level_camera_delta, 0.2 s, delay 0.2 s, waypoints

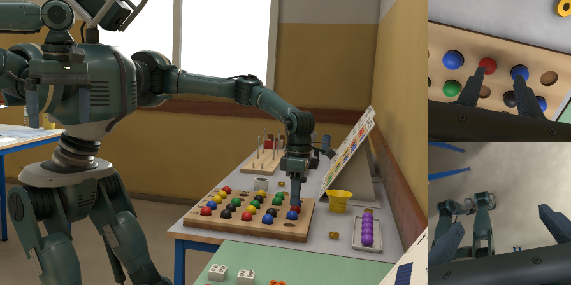R -313 129 953, 0 100 0, -59 0 -81, 110. L 236 360 1226, 0 100 0, -27 0 -96, 43. Base. Camera 431, 1 17 99, 100 -4 0

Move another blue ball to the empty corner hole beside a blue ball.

R500500500 L488502466500500500500 B500499500
